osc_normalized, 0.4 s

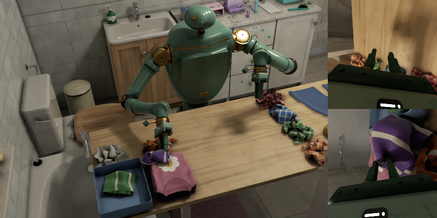R 602 -365 94, 85 -20 -48, -52 -36 -77, 26. L 480 176 189, 47 -21 -86, -86 12 -50, 34. Base. Camera 1736 -584 1243, -77 16 -62, 26 96 -7

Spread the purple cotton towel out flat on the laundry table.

[0.034, -0.010, -0.019, 0.000, 0.000, 0.000, 0.53, 0.000, 0.000, 0.000, 0.000, 0.000, 0.000, 0.38, 0.000, 0.000, 0.000]
